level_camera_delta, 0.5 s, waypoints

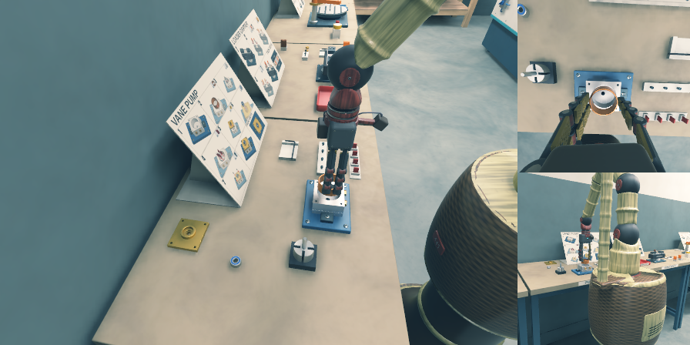R 159 507 534, 0 100 1, 11 -1 99, 58. Camera 613, -3 67 74, 100 4 0

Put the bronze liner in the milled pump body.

R501510501500500500492
